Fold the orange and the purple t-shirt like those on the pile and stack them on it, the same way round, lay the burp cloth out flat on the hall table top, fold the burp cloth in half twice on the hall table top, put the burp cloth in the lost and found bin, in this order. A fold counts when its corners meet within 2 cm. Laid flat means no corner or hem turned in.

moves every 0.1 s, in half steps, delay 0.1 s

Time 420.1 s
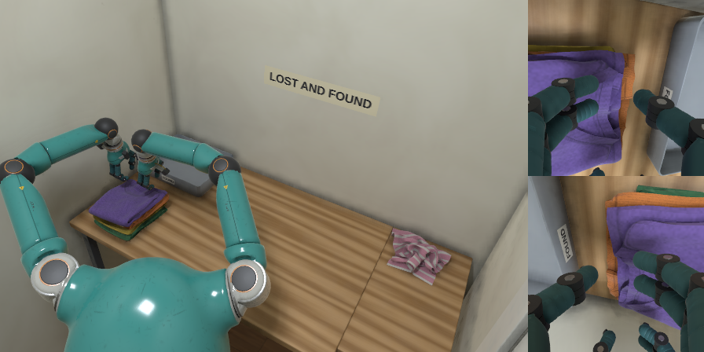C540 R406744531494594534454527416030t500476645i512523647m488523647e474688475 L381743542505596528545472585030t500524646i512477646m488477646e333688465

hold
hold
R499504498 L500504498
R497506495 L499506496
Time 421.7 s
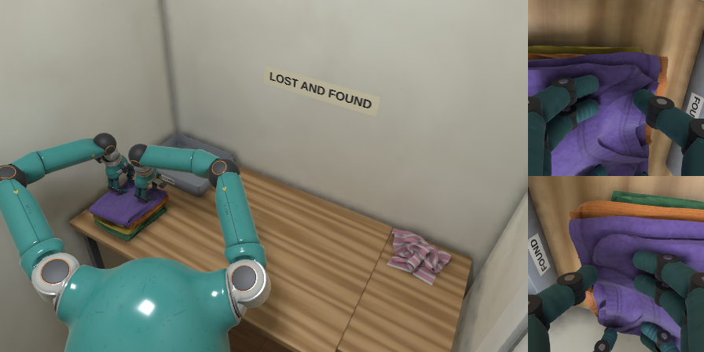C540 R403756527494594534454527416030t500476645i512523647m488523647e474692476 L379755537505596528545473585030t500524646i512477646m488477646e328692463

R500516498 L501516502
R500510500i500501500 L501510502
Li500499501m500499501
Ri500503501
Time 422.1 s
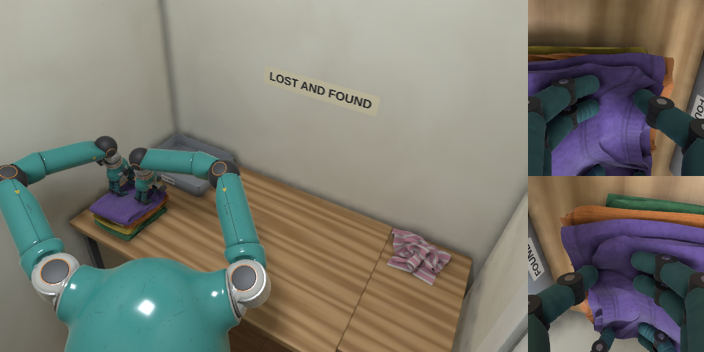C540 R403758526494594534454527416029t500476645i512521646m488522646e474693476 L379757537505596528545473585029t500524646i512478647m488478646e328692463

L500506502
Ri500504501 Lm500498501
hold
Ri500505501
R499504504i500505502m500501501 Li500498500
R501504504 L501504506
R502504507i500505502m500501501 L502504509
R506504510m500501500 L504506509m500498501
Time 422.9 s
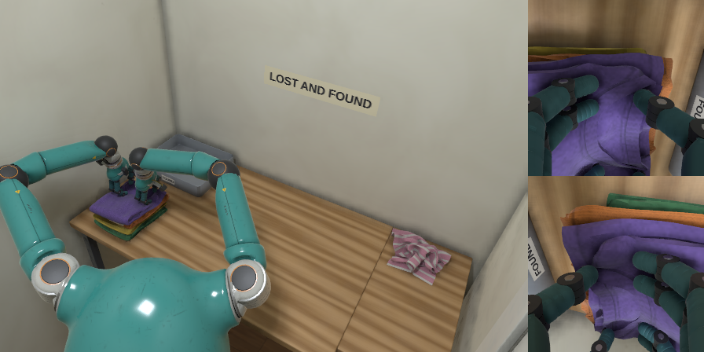C540 R403758527494594534454527416030t500476645i512523647m488523647e474693476 L379757537505596528545473585030t500524646i512476647m488477647e329692464

R505504512500500498500 L505506512
R505504514 L505506514
R505506514 L503506513
R507506512i500500501 L503504511
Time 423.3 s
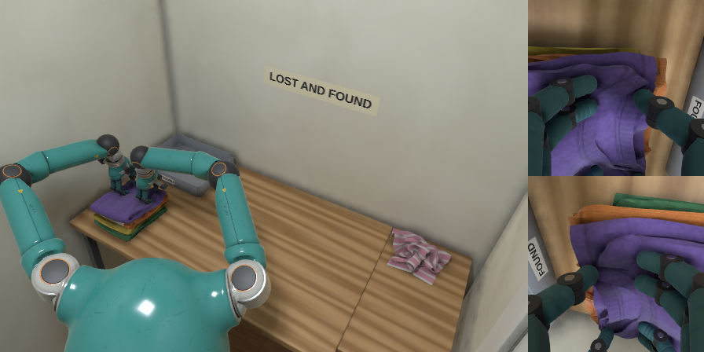C540 R404757529494594533454527415032t500476645i512526647m488524647e474694477 L380757539505596528545473585031t500524646i512476647m488476647e330692465

R506506510i500499500 L503506511i500501500
R506506510i500498500 L502506509
R504506509i500497500m500499500 L502504507m500501500
Ri500497500 Li500502500
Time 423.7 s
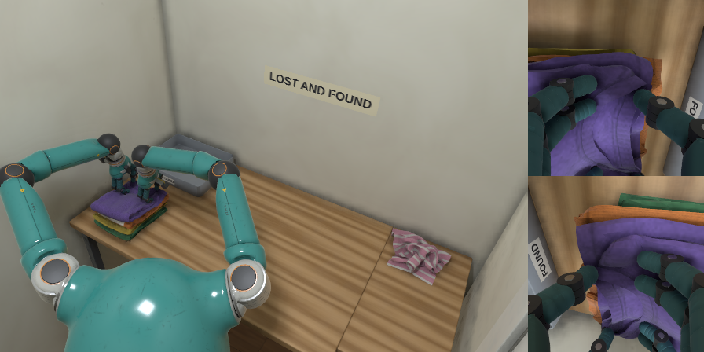C540 R404757530494594533454527415032t500476645i512526647m488524647e474694477 L381757540505596528545473585031t500524646i512476647m488475647e331692466

Ri500497500 Lm500502500
R503506505i500497500
hold
Ri500497499 Lm500502500
Rm500499499
hold
Ri500498500
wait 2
Rm500501501
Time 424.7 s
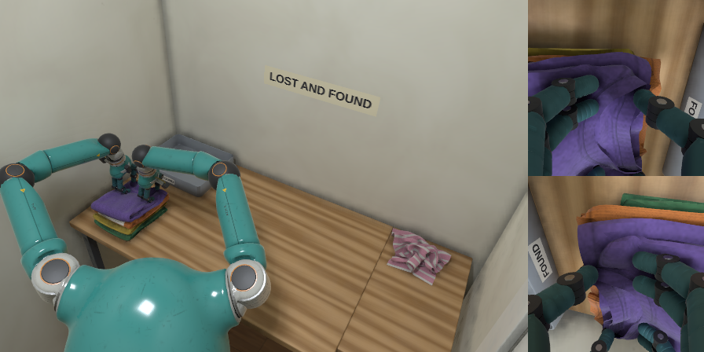C540 R405758530494594534454528416030t500476645i512523646m488523647e474695477 L381757541505596528545473585030t500524646i512477647m488477646e331692466

Ri500500501
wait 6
Ri500501500
hold
Lm500500501
hold
hold
hold
hold
Li500500501m500500499
hold
Ri500501501
hold
Lm500500501
Li500500499
hold
hold
hold
hold
Rm500499499
hold
hold
hold
hold
Rm500501500
Rm500501501 Lm500499501
Ri500502500
Li500500501
hold
hold
Ri500501501 Li500501500
R501502502
R501498502 L501498504m500500499
R503490503 L501490504
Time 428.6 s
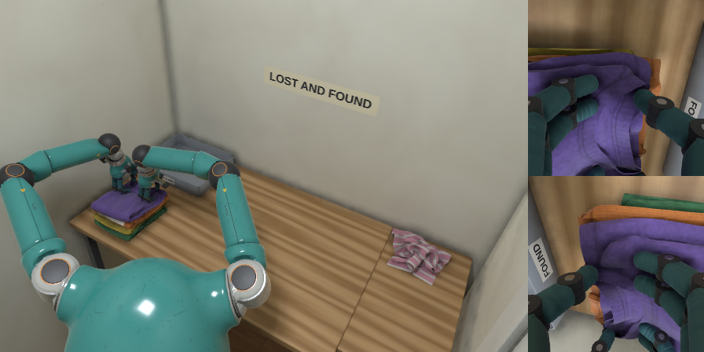C540 R405757530495594534454528416031t500476645i512523647m488523647e474694477 L381757541505596528545473585030t500524646i512477647m488477647e331692466

R503482503 L501482504
R501476502 L501476502
R500470500 L501470502m500500501
R502468500i500499500 L502468500
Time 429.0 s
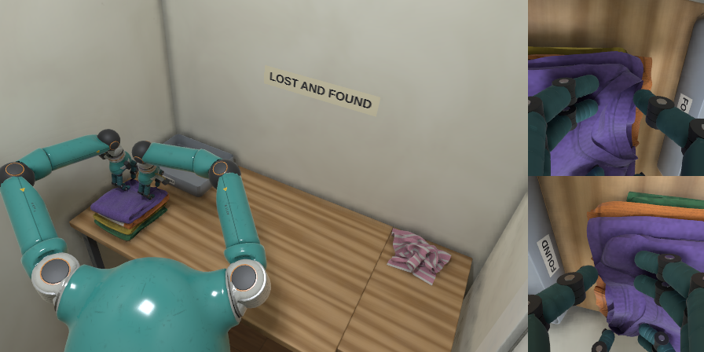C540 R405752530495594534454528416031t500476645i512524647m488523647e474692476 L381752541505596528545472585030t500524646i512477647m488477646e332691466

R502466500 L500468498
R505468497e502478492 L500468498
R506468493 L503468497
R506470493 L505470495
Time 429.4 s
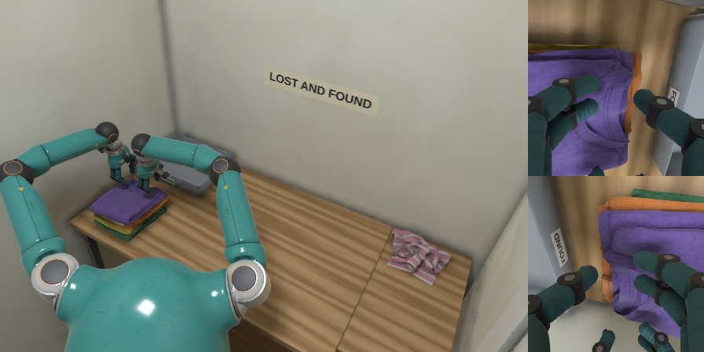C540 R406745530495594534454528416031t500476645i512523647m488523647e475688475 L381745541505596528545472585030t500524646i512477647m488477647e332688465

R508474492 L503472495
R508476492 L503474495
R510478492 L502476492
R510482492 L502480492e501486494
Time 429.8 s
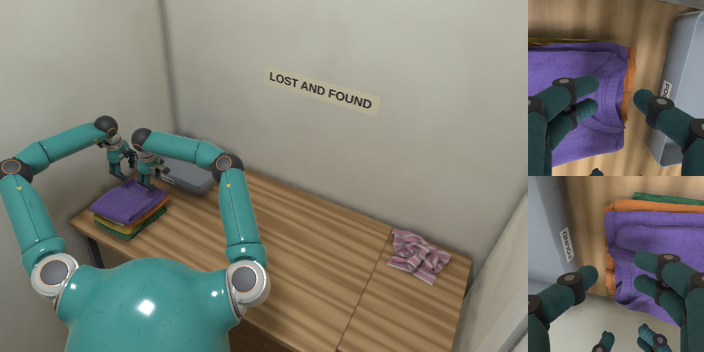C540 R408740528495594534454528416031t500476645i512523647m488523647e478685474 L382739539505596528545473585030t500524646i512477647m488477647e332686464

R506486493 L501484494
R503490495 L501492494
L500498498
hold
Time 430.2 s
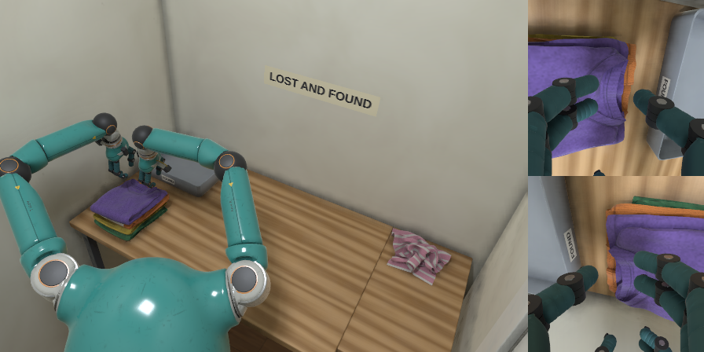C540 R409737527495594534454528416031t500476645i512523647m488523647e479684474 L382736538505596528545472585030t500524646i512477647m488477647e332685463

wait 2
B500500498
B500499492
B501497483
B502495474
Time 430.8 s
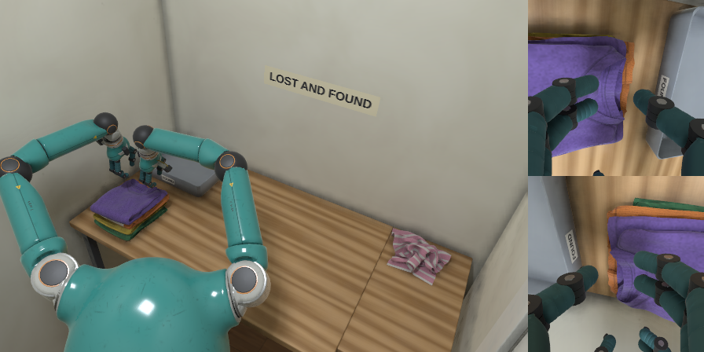C540 R411737527495594534453528416031t500476645i512523647m488523647e482684473 L385736539506596528546472584030t500524646i512477647m488477647e335685466

B503493465
B503492456
B503490448
B504489441
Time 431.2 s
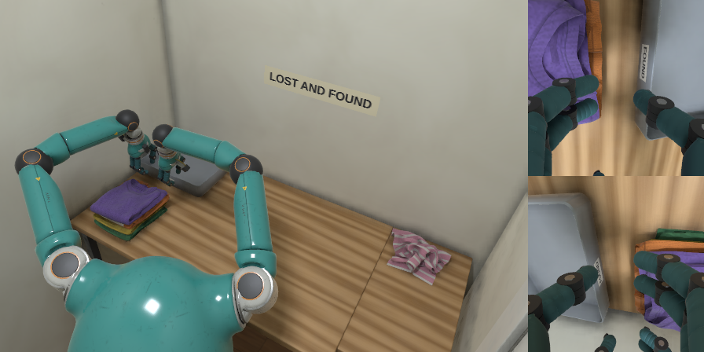C540 R429737530499594534445528421031t500476645i512523647m488523647e492684469 L404736544508596528554473579030t500524646i512477647m488477647e346685475

B505488436
B505487430
B505486426
B505485423
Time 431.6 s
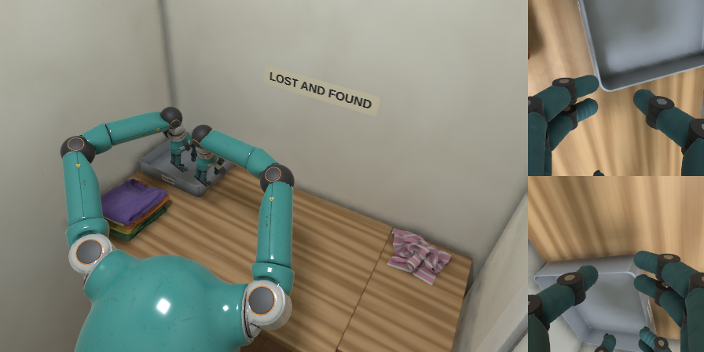C540 R469738529506594534429528436031t500476645i512523647m488523647e520684453 L448737549514596525571473565030t500524646i512477647m488477647e380685496

B505485421
B505485419
B505485419
B505485422
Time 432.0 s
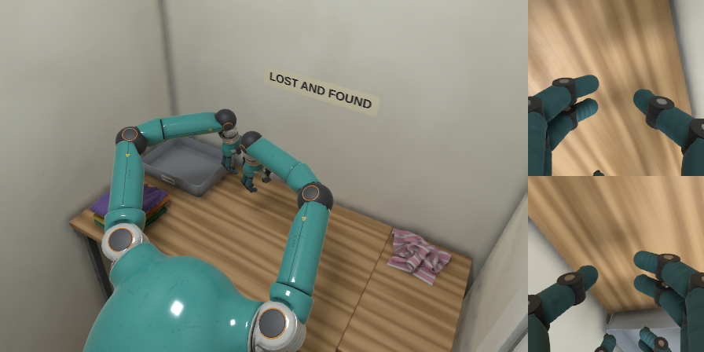C540 R511738518514594531415528455031t500476645i512523647m488523647e543684432 L495736542520596521584473546030t500524646i512477647m488477647e417685507

B505486424
B505487429
B504487433
B504488437
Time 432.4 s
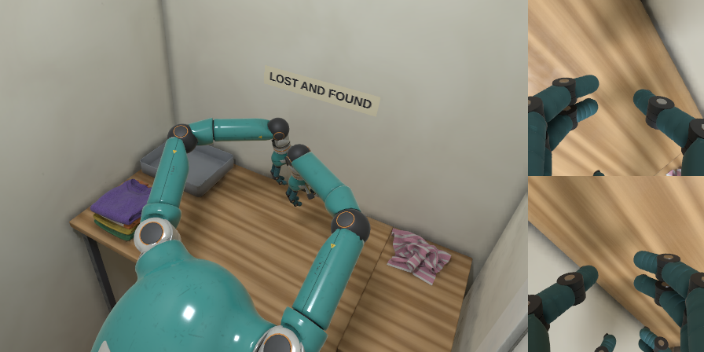C540 R547738498521594527407528475031t500476645i512523647m488523647e558684408 L537736525524596516593473526030t500524646i512477647m488477647e452685510

B504490445
B504491451
L498500501 B503492459
B502494468
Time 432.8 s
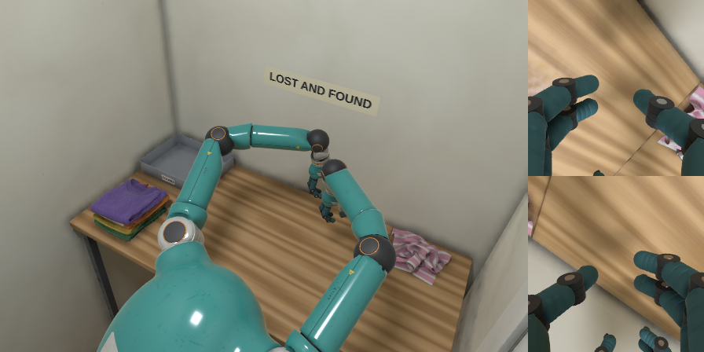C540 R569738480525594523404528491031t500476645i512523647m488523647e565684390 L564736508526596512596473510030t500524646i512477647m488477647e476685507

B501496478
B501498487
hold
hold
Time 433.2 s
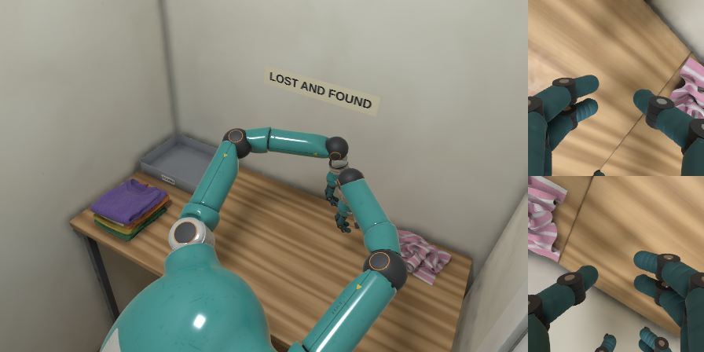C540 R577737472526594522404528496031t500476645i512523647m488523647e567684384 L573736500527596510596473504030t500524646i512477647m488477647e483685505

hold
hold
hold
R509500496500498500500 L505500495500498500500i500499500
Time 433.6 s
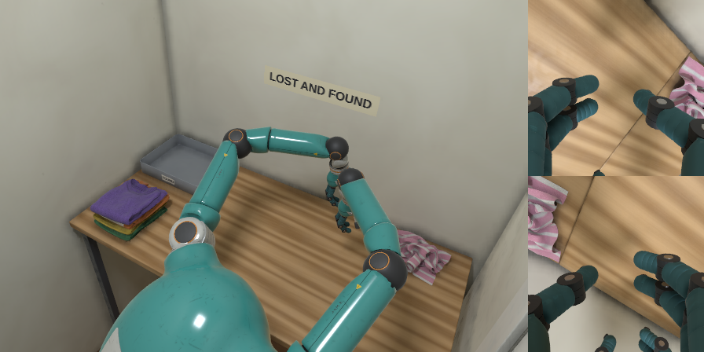C540 R576737472526594522404528496031t500476645i512523647m488523647e566684385 L573736501527596510596473505030t500524646i512477647m488477647e483685505

R519500490499494498500t500499500i500501500m500501500 L511500488499494498500t500501500m500499500
R530500485497490497500 L517500479499490498500
R540502481497488495500t500498500i500502500m500502500 L523500475497486495500t500502500i500498500m500498500
R551504475497484495500 L529500472497482495500
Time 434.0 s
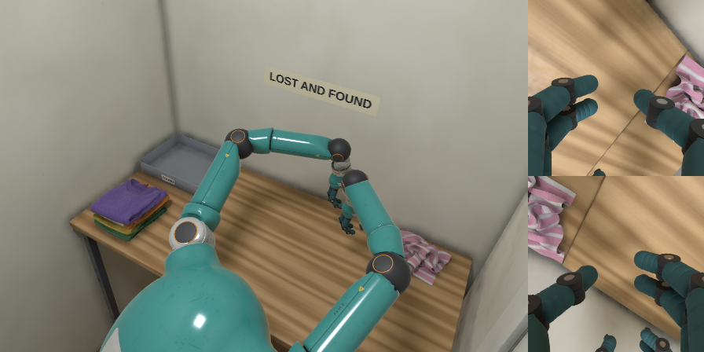C540 R580737470527594522405529492032t500475645i512524647m488524647e568684383 L575736498527596511595472509031t500525646i512477647m488476647e485684504

R556506472495482495500t500498500i500502500m500502500 L534502469497480495500t500502500i500498500m500498500
R560504473495482495500 L535506465498480493500
R558504475495482495500t500498500i500502500m500502500e519504474 L533508465498480493500t500502500i500498500m500498500
R558504475496480493500 L533508465496480493500
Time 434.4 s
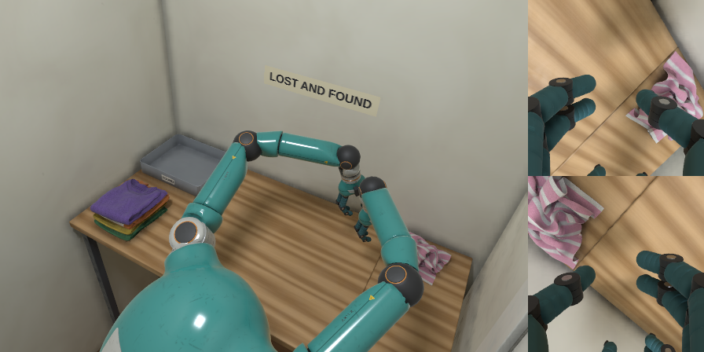C540 R592738464528594522408532479036t500473645i512526647m488526647e574686376 L582737491530595513592468523035t500527646i512475647m488474647e491684500

R558504475496480493500t500498500i500502500m500502500 L535508465496478493500t500502500i500498500m500498500
R558508475496480493500 L537512466496478493500t500502500
R559508477496480493500t500498500i500502500m500502500 L541512467498478493500t500502500i500498500m500498500
R560510480498480493500 L541510467498478493500t500502500
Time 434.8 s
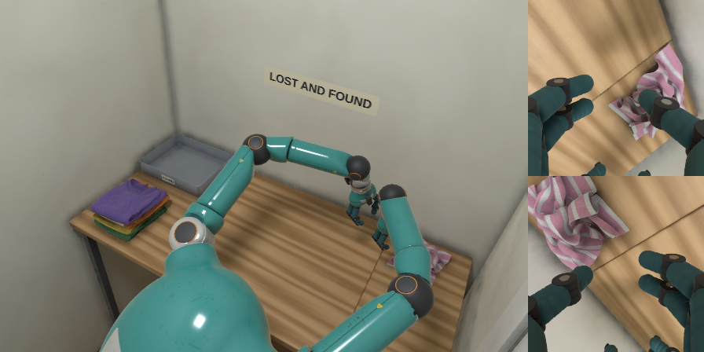C540 R606740458529593523415536462040t500471645i512528647m488528647e579689370 L591739483533593515584464541040t500529646i512472647m488472647e501684494

R560516482498478493500t500498500i500502500m500502500 L541510467498478493500t500502500i500497500m500498500e539498464
R561520486499476494500 L542516469499478494500e540500460
R562524488502476492500t500498500i500502500m500502500 L546520470502476492500t500502500m500498500
R563526486502478492500 L546528472502476492500
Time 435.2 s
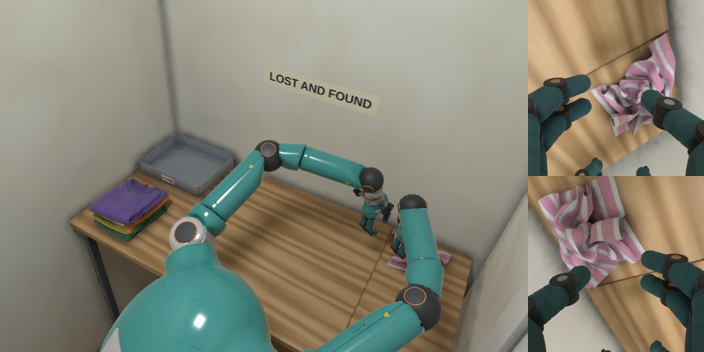C540 R620743454529592527424539448044t500469645i512530647m488530647e583694366 L600742476534592520574461555044t500531646i512470647m488470647e510685485

R561530488502478492500t500498500i500502499m500502500e513524489 L544532471502478492500t500502500i500498500m500498500
R558532491502478492500e510522494 L543534475502478492500
R553534494502478492500i500502500m500502500 L544536478502478492500
R548534495502480492500t500499500 L540536481502480492500t500501500
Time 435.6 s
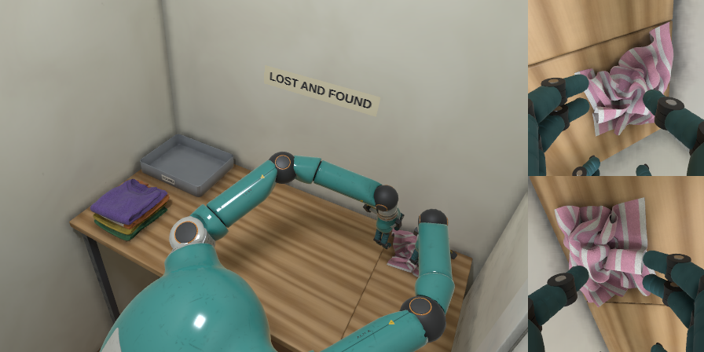C540 R633750452529590533437544436047t500467645i512531646m488532647e585700365 L610749470535590527561456566048t500533646i512468647m488468647e520690475

R540530495501484494500 L533532483501484494500t500501500m500499500
R530522497501488496500 L523522491501488496500
R518514500501492496500 L514514495501492496500
R510508502500496498500 L507506498500496498500
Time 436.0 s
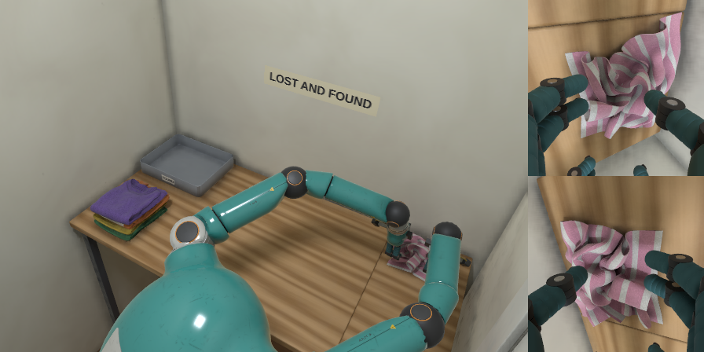C540 R641756451528589537446547430049t500466645i512533647m488533647e586705366 L617755467535588532551454572049t500534646i512468647m488468647e525694469

hold
hold
R500498498
hold
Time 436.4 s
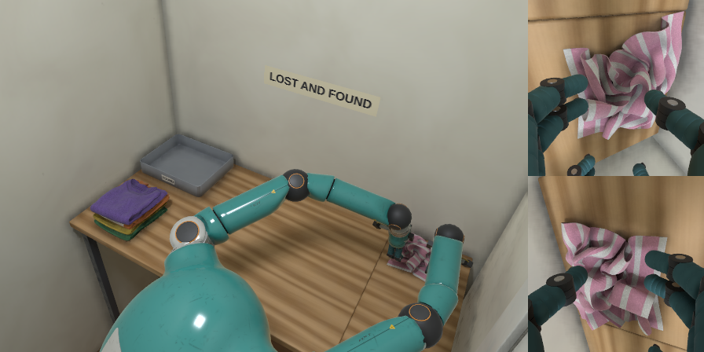C540 R642757451528588537447547429049t500466645i512533647m488533647e586706366 L617756467535588532550453573049t500534646i512468647m488468647e525695469

hold
R500504502 L500504502500498500500
R497508503 L500510502502496500500
R497516503500502500500 L498516501501492502500
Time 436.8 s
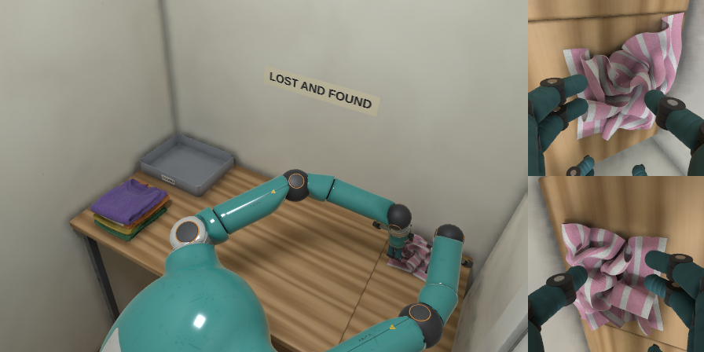C540 R642757452528588537447547429049t500466645i512533647m488533647e586706366 L617757467534588533549453573049t500534646i512468647m488468647e525695468

R498520501 L498520501501490504500
R499524504500504500500 L498526501503488505500
R501526504 L497526503503488503500
R501528504500502500500 L499526504501490502500
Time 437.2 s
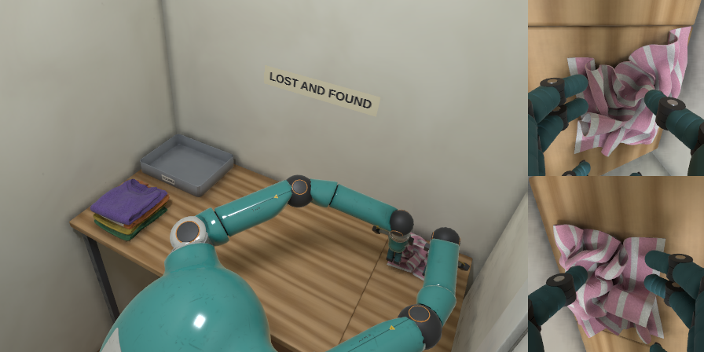C540 R641762452529588537445547431049t500466645i512533647m488533647e586709367 L616762468529588537544453576049t500534646i512468647m488468647e528699465

R501526502 L503526505501494502500
R503522505 L505526503
R503520505 L507520506
R503516503 L504514507
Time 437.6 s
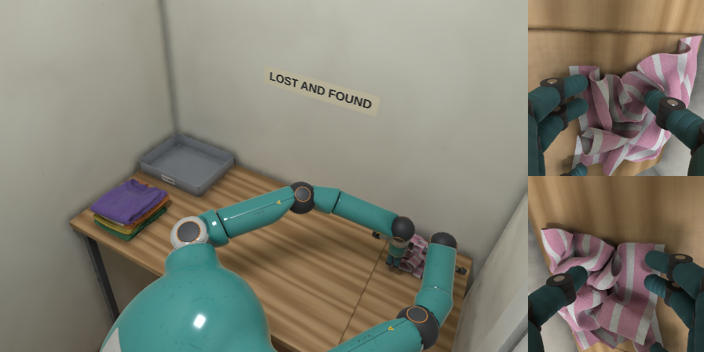C540 R642767453529588537445547431049t500466645i512533647m488533647e586711368 L617766469527588539543453577049t500534646i512468647m488468647e529702463

R504510501 L503510505
L501504502
hold
hold
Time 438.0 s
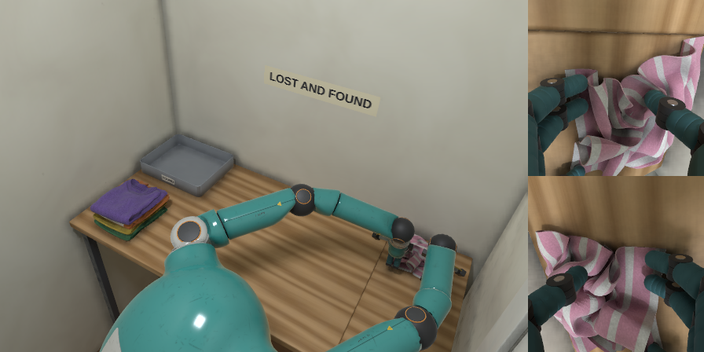C540 R642769453529588537445547431049t500466645i512533647m488533647e586713369 L618768470527588539543453577049t500534646i512468647m488468647e530704463

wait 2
R501502502 L500502500
R501504502 L502502500
R500506502 L501504502
R501504502 L501504502
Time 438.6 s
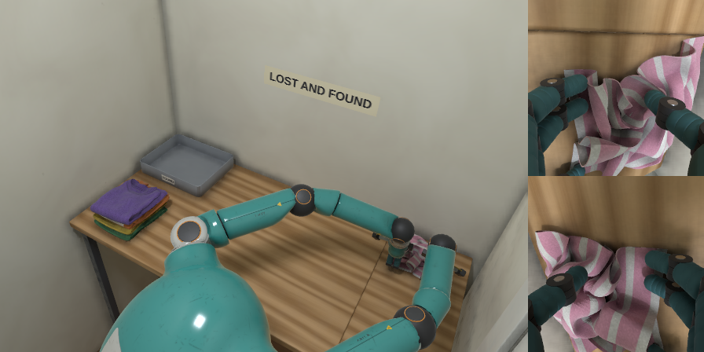C540 R643769454529588537445547431049t500466645i512533647m488533647e585713369 L618769470527588539543453577049t500534646i512468647m488468647e530704463

R501504502 L501504502
R502504500 L501506502
R502504500
R501504502 L500504502i500499500
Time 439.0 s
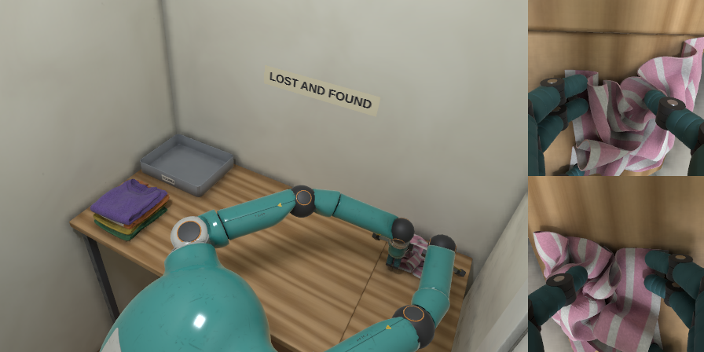C540 R643770454529588537445547431049t500466645i512533647m488533647e585714370 L618769471527588539543453577049t500534646i512468647m488468647e530705463

hold
L501504502i500498500
L502504500
Ri500501500 Li500497500m500499500
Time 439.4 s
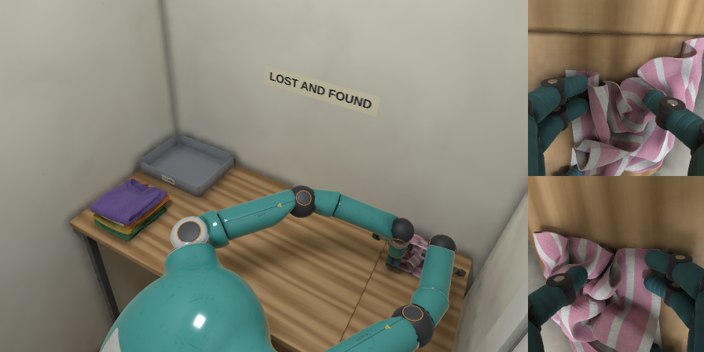C540 R643770454529588537445547431049t500466645i512532647m488532647e585714370 L618770471527588539543453577048t500534646i512469647m488468647e530705463

Lm500499499
R500504498i500501499 L499504498m500498499
R499504498m500501499 L497504497498498500500i500496500
R498504493i500502500m500502500 L495504495
R496504491498502501500m500503500 L494504492i500495500
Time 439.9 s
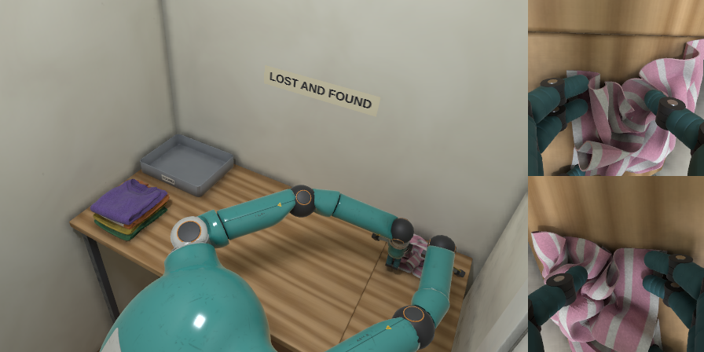C540 R642771453529588537445547431048t500466645i512532646m488531646e586714369 L618770470527589538542454578048t500534646i512469646m488468646e530705464

R495506488i500503501 L492506490i500494501
R493506488m500504501 L493508488498500501500m500498501
R495508486i500504501 L493508488
R495510486498500501500m500505501 L491508487498500501500i500493502
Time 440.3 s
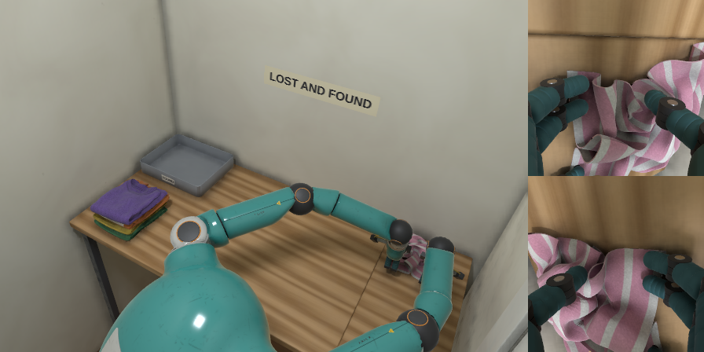C540 R641771451529589536444546431047t500466645i512531646m488531646e587713366 L616770468526589537542455579047t500534646i512470645m488469646e529703464

R493510486i500505501 L490510489498500501500i500492502m500496501
R493512486497500503500m500506501 L490510489498500501500i500491502
R493512486495500503500i500506501m500507501 L489512487495500503500i500490502m500495501
R493512486495500505500i500507501 L489512485495500505500i500489502
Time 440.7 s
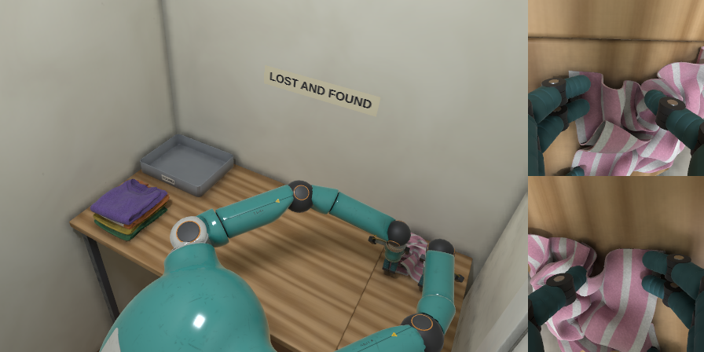C540 R639771448528590534443544430047t500466645i512530646m488530646e588712363 L614770466526590535542457580047t500534646i512471646m488469646e528702466

R494512484495500505500i500508502m500508502 L489512485493500504500i500488502m500494502
R495514485495500505500m500509502 L491512486493500504500
R494514484493500504500i500509502 L491512487495500505500i500487502m500493502
R494514484493500504500i500510502m500510502 L489514487495502505500i500487502m500493501
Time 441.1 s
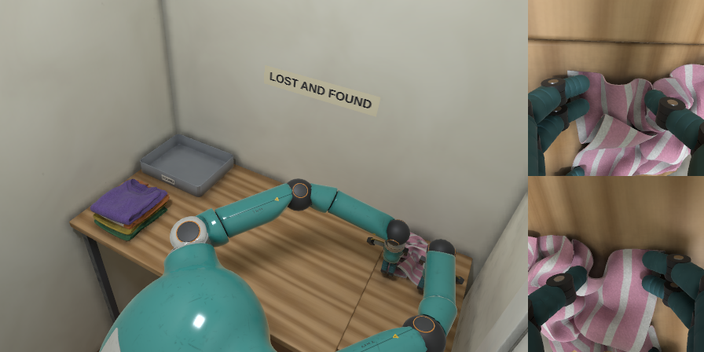C540 R638771445525592531442539429047t500466645i512530646m488531646e588711362 L612770463523592531543462582047t500534646i512469646m488469647e528702467

R493514486495500505500 L489514487495502503500i500487502
R495514488495500505500m500510501 L491514487495500503500i500486502m500492501
R496514491495500503500i500510501m500510501 L494512490495500503500
R498514491i500511501m500510501 L496512493
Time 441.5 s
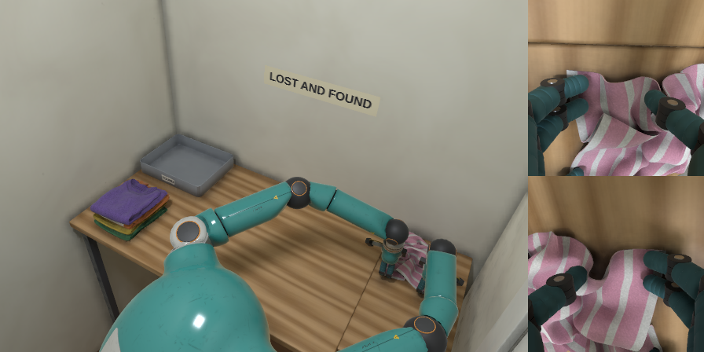C540 R636771443522593528441536428048t500466645i512532647m488532646e588711361 L610770461522594528544465583049t500534646i512468647m488467647e527701468

R499514494498500501500m500510501 Li500486502
hold
Li500486501
hold
Rt500501500i500504501m500504501 L499514496500500502500i500487501m500496500
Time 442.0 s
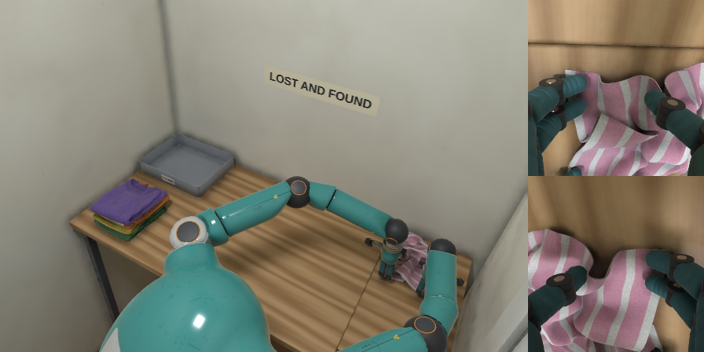C540 R636771442522594527441535427050t500466645i512533646m488534646e588711361 L609770461521594527544466583050t500534646i512467647m488466647e527701468

R499512496t500501500m500503501 L497512495
R498512493498500501500i500502501m500502501 L496512493498500501500t500499500i500494501m500498500
R496512491495500503500t500506499i500497500m500497500 L494510490497500503500t500495499i500501500m500503499
R497510489495500503500t500512498i500492499m500492499 L492510490497500503500t500490498i500507499m500508499
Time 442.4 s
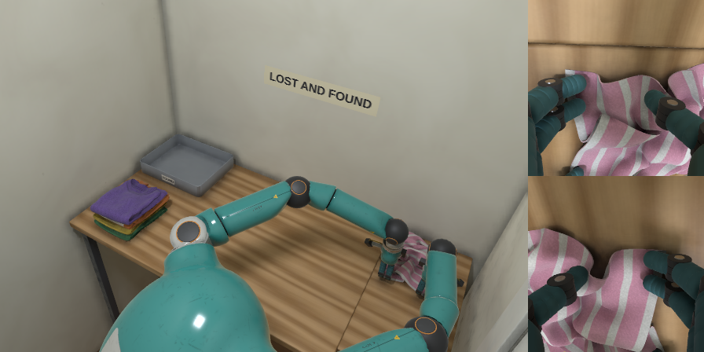C540 R635772441521595525440533427044t500468645i512530646m488530646e588711361 L608771459520595526545468584048t500532645i512468646m488466646e527701468

R495510486495498503500t500518495i500488497m500488497 L493510488495500503500t500498500i500502500m500503500
R494508484495498505500t500514496i500491498m500491498 L491508487495500503500t500497500i500502500m500502500
R493504486495500505500t500506499i500495500m500495500 L491506487495500505500t500502501i500498501m500500501
R493504488495500505500t500500502m500499501 L491506487493500504500t500499500i500499501m500501501
